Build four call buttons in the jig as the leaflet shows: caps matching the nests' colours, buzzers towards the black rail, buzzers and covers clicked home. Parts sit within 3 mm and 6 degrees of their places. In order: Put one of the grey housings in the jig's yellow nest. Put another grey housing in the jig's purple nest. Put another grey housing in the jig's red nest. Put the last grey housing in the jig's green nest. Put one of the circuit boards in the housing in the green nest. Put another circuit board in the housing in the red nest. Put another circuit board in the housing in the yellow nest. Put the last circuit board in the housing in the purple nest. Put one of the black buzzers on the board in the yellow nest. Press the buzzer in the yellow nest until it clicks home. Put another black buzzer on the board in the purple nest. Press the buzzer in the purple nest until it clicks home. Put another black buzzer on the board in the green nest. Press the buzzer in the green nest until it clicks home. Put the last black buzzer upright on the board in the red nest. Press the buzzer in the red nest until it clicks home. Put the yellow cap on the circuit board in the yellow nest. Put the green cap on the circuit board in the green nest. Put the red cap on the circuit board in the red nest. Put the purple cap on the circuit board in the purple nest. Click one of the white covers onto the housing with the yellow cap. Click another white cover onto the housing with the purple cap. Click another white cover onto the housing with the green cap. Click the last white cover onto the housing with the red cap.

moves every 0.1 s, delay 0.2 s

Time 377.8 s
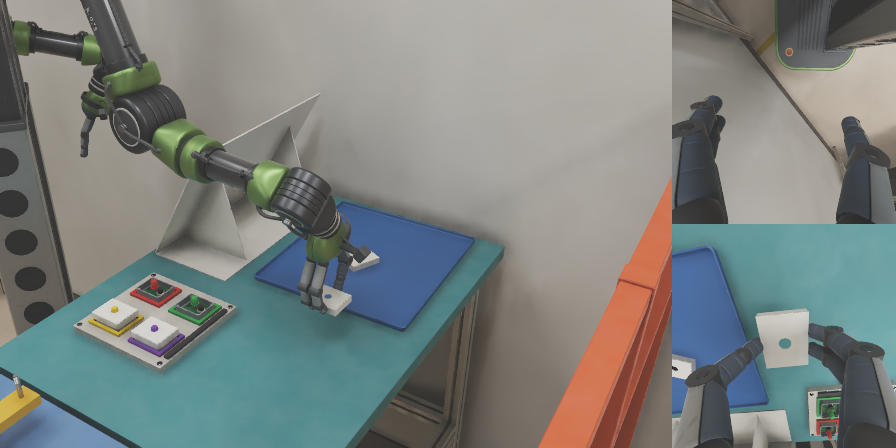C530 R494681510501600500444500417045t500470644i512532647m488532646e416615549 L362683674512599503403512477126t500575645i512426647m488426647e294594657

R418503520
R423505522
R429506523
R438508521
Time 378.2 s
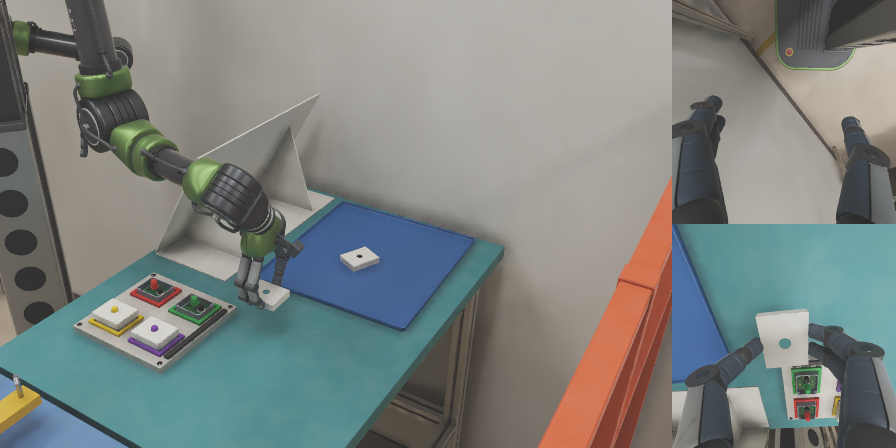C530 R467681514501600500446500416045t500470644i512532647m488532646e398619562 L362683674512599503403512477126t500575645i512426647m488426647e294594657

R446509519
R456510515
R466510512
R477510508
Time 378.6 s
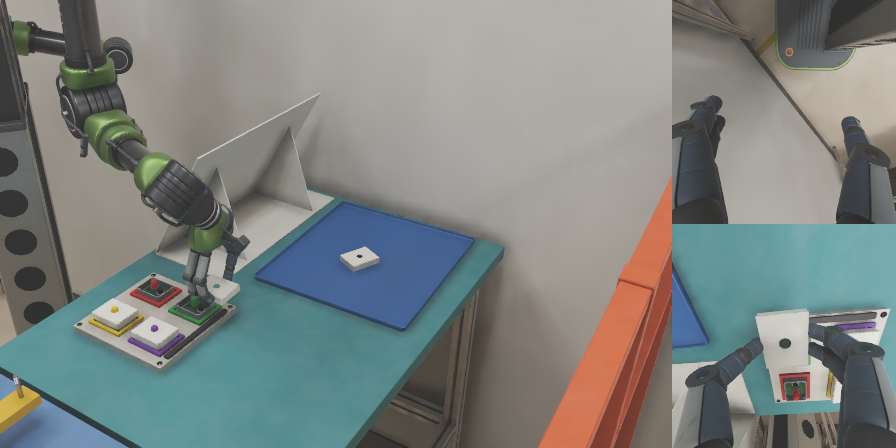C530 R445683521501600500446500416045t500470644i512532647m488532646e386619577 L362683674512599503403512477126t500575645i512426647m488426647e294594657

R486509505
R493507502
hold
hold
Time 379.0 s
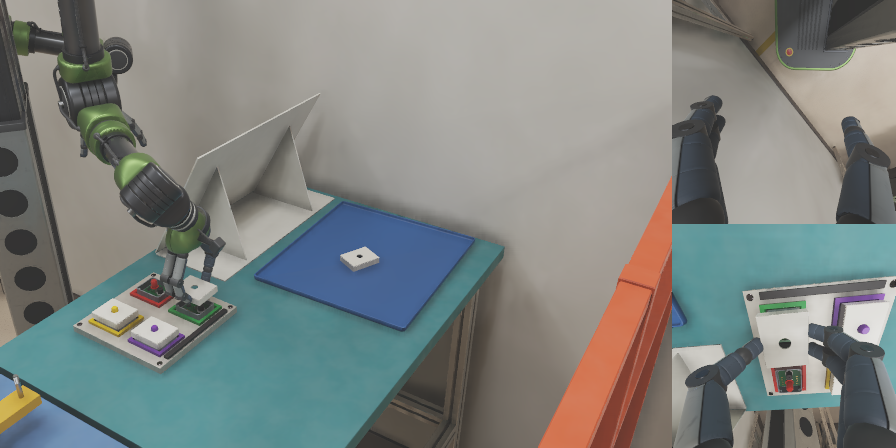C530 R436686525500600500446500416045t500470644i512532647m488532646e383618583 L362683674512599503403512477126t500575645i512426647m488426647e294594657

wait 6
R501500500
hold
hold
hold
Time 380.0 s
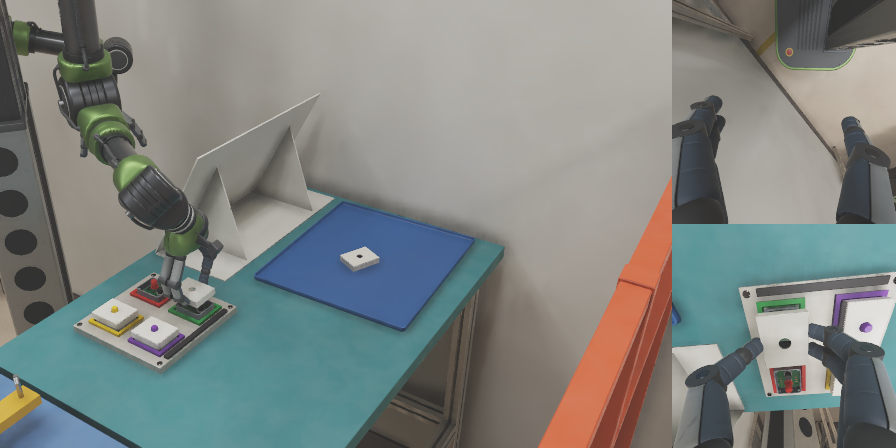C530 R435687525500600500446500416045t500470644i512532647m488532646e383618584 L362683674512599503403512477126t500575645i512426647m488426647e294594657

R500502501498501500500
R501505502497501499500
R501509502
R500511502
R500512501499500500500
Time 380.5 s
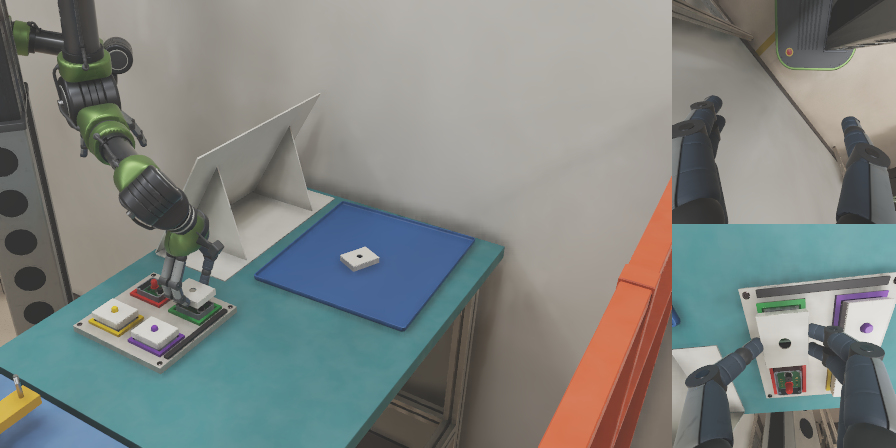C530 R435688525500600498446499416045t500470644i512532647m488532646e383618584 L362683674512599503403512477126t500575645i512426647m488426647e294594657

R500512501
R500513500
R500514500
R500510500
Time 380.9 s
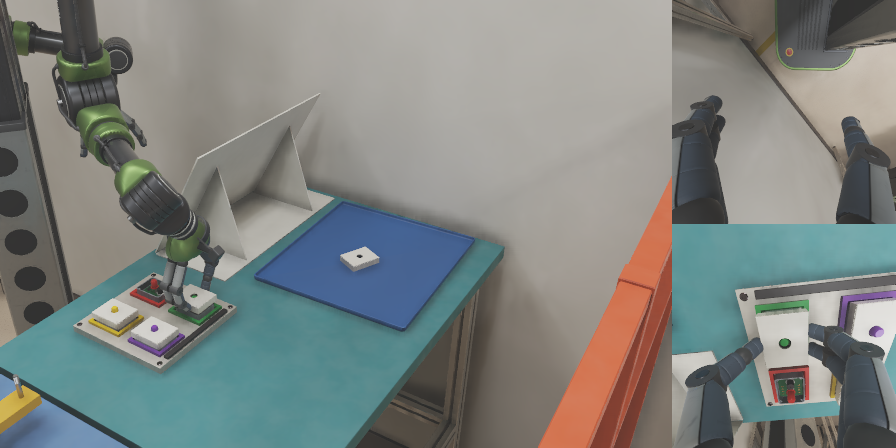C530 R435692525501600497445498416045t500470644i512532647m488532646e382618585 L362683674512599503403512477126t500575645i512426647m488426647e294594657

hold
hold
hold
hold
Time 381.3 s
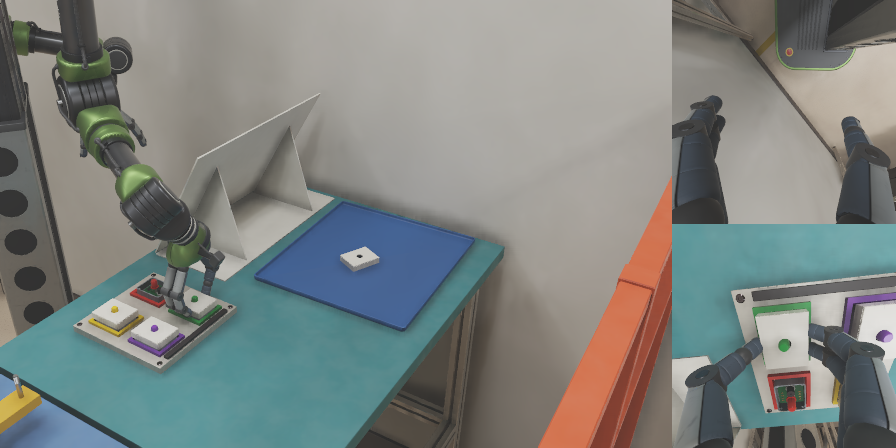C530 R435694525501600497445498416045t500470644i512531646m488531646e383618584 L362683674512599503403512477126t500575645i512426647m488426647e294594657

Rt500514497i500487498m500487498
Rt500500501i500499500m500499500
Rt500499500i500501500m500501500
Rt500498500i500503500m500503500
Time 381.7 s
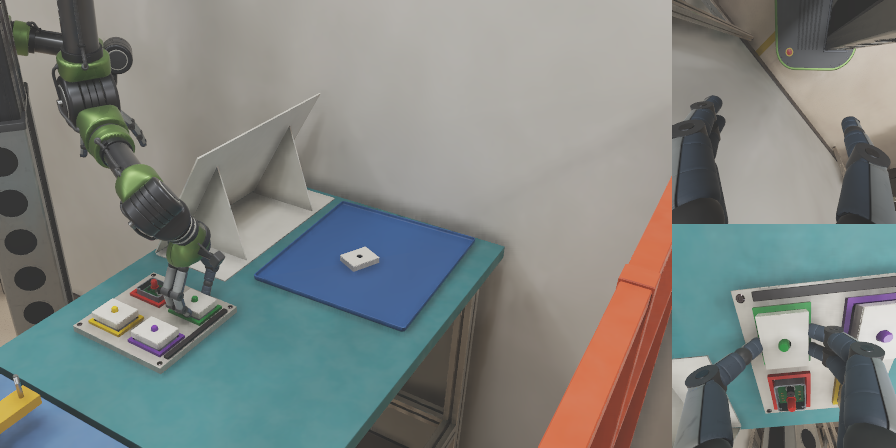C530 R435694525501600497445497416045t500469644i512532647m488532646e383618584 L362683674512599503403512477126t500575645i512426647m488426647e294594657

Rt500497499i500503500m500503500
Rt500497500i500503500m500503500
Rt500497500i500503500m500503500
Ri500502500
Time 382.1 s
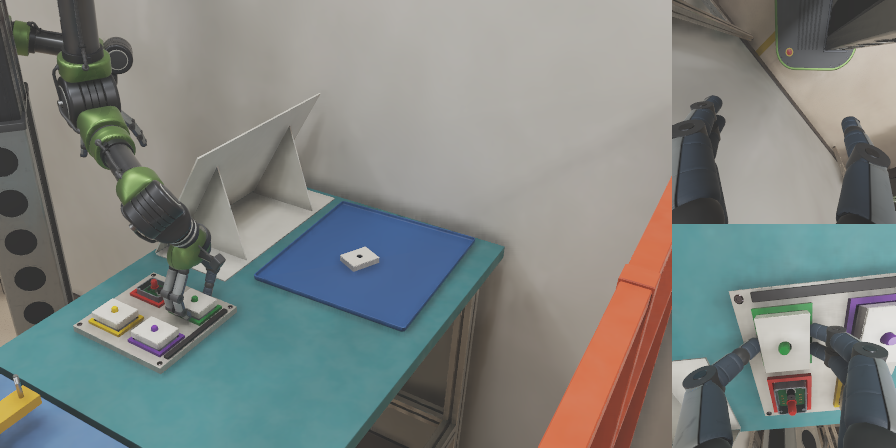C530 R435696525500600497445498416052t500466644i512535647m488535646e383618584 L362683674512599503403512477126t500575645i512426647m488426647e294594657

Rt500498500m500501500
Rt500498501
R500499500
R500497500
R500491500t500499500
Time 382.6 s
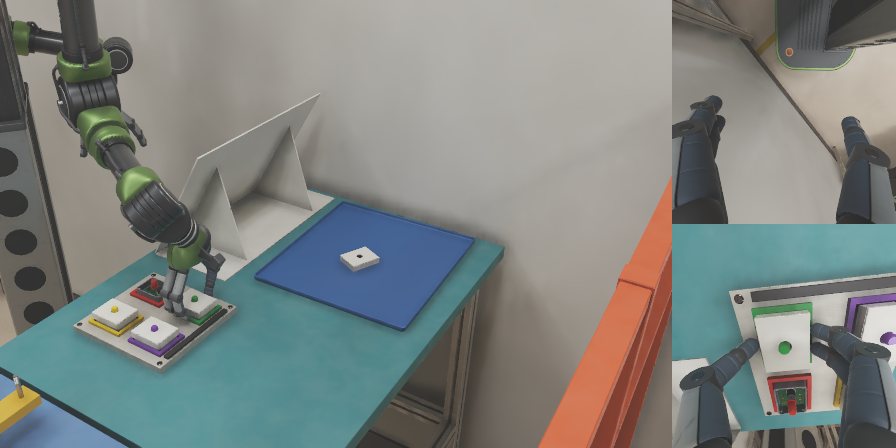C530 R435695525501600497445498416057t500463645i512537647m488537646e383618584 L362683674512599503403512477126t500575645i512426647m488426647e294594657

R500482500
R509474495500498500500
R524471486500493500500
R542474476500487500500
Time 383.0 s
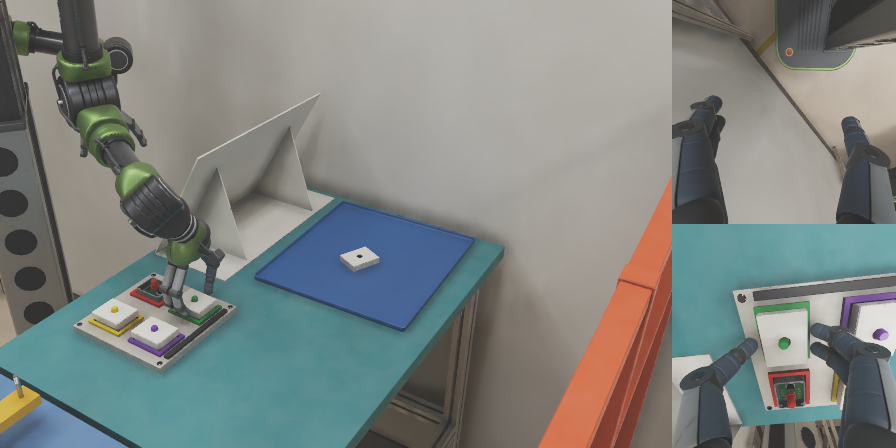C530 R435692525501600497445498416058t500462645i512537647m488537646e382618584 L362683674512599503403512477126t500575645i512426647m488426647e294594657

R557481469501482500500
R567487468501479500500
R573491471501477500500
R576493478501476500500
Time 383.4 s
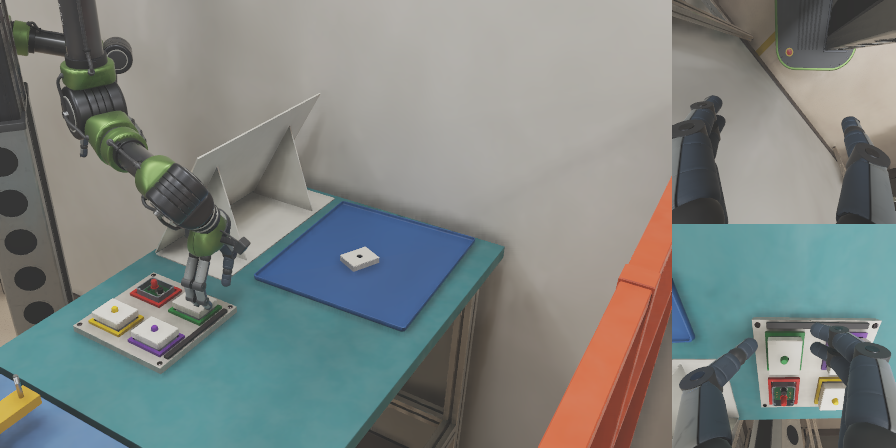C530 R449684518501600497458498409058t500462645i512537647m488537646e388620574 L362683674512599503403512477126t500575645i512426647m488426647e294594657

R577495486501475501500
R577496495501474500500
R576497505501473500500
R572498518501472500500
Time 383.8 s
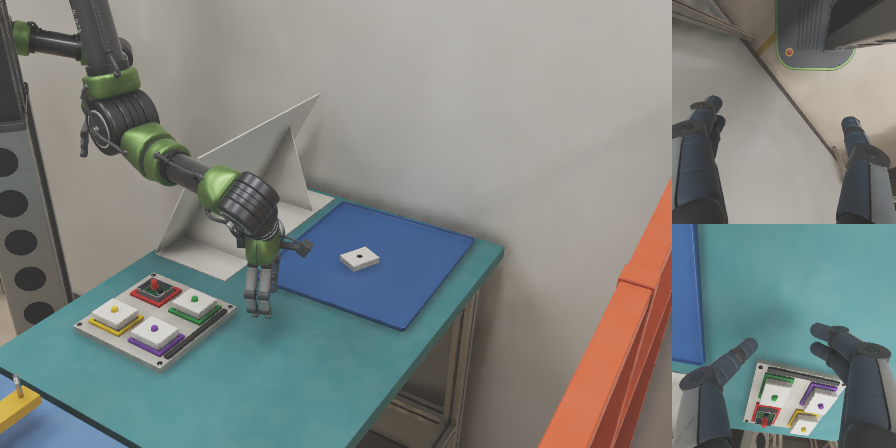C530 R474682510501600498485498401058t500462645i512537647m488537646e406618554 L362683674512599503403512477126t500575645i512426647m488426647e294594657

R568500530501472500500
R560502544500473500500
R552503556500475500500
R541505566500477500500
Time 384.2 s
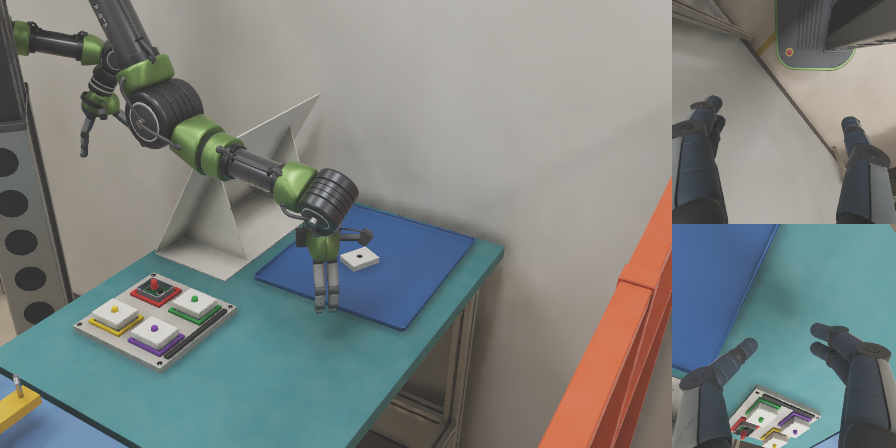C530 R498682515500600500517500401058t500462645i512537647m488537646e427610544 L362683674512599503403512477126t500575645i512426647m488426647e294594657

R531506573501479500500
R521508576501482500500
R513509576501486499500
R506511571500490499500
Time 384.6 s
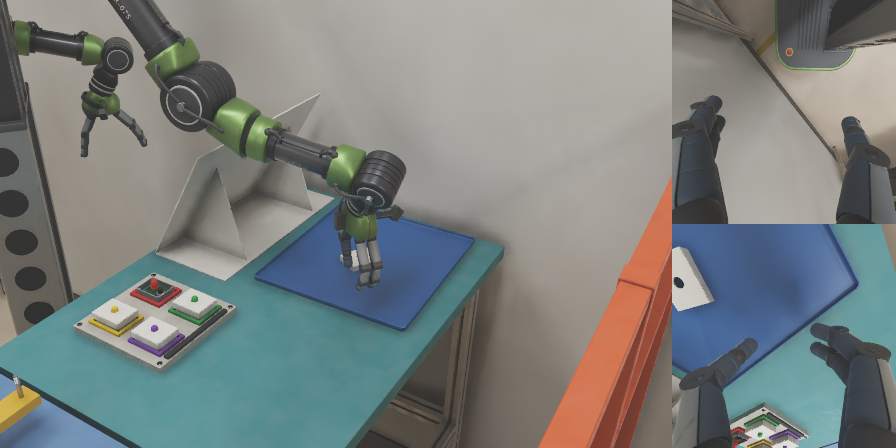C530 R512684536499600500542500409058t500462645i512537647m488537646e441603548 L362683674512599503403512477126t500575645i512426647m488426647e294594657

R501511564500493499500
R498512554
R496513543
R496513531
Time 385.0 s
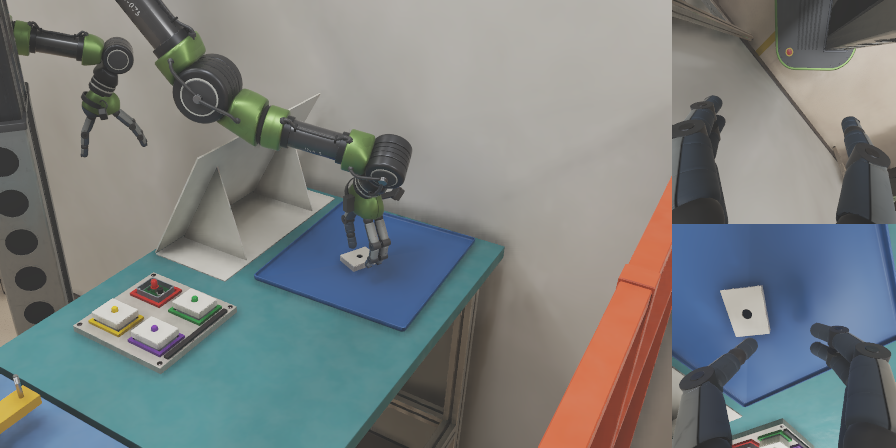C530 R515688559500600499552499415058t500462645i512537647m488537646e444603558 L362683674512599503403512477126t500575645i512426647m488426647e294594657

R497512519501500500500
R499509510
R499504504
hold
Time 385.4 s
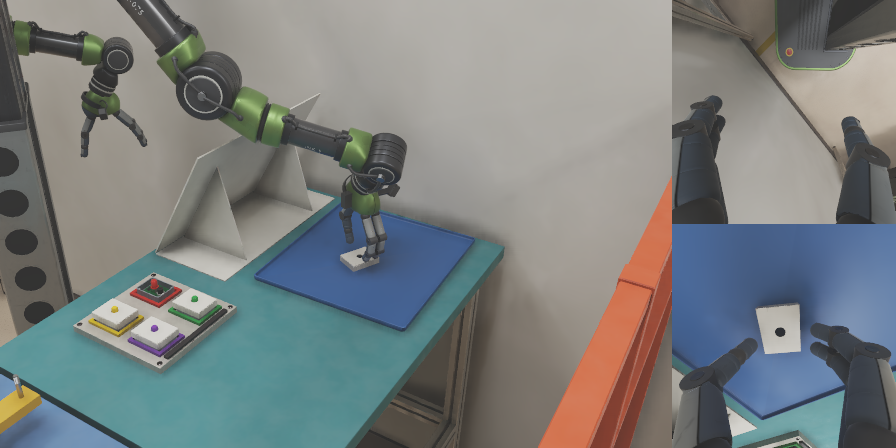C530 R515693570500600500553500415058t500462645i512537647m488537646e445603563 L362683674512599503403512477126t500575645i512426647m488426647e294594657

hold
hold
hold
hold
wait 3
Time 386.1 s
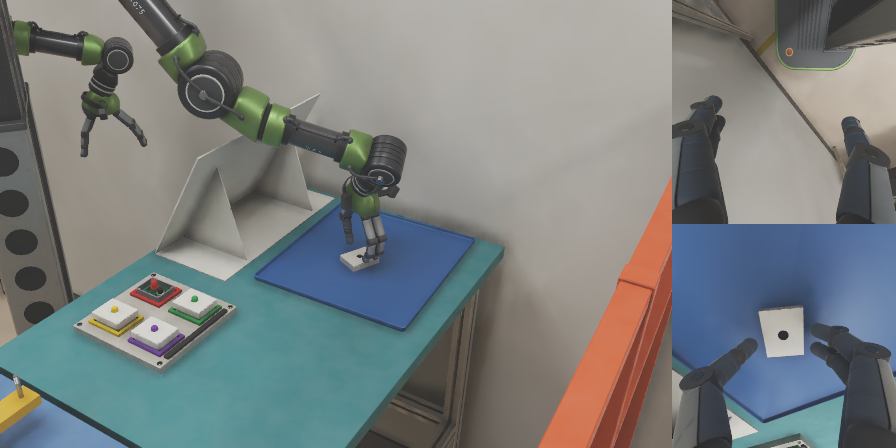C530 R515693570500600500553500415058t500462645i512537647m488537646e445603563 L362683674512599503403512477126t500575645i512426647m488426647e294594657

hold
R498499500
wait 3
R500493496t500504500i500496500m500496500
R500488490t500512500i500488500m500488500
R500482475500502500500i500488500
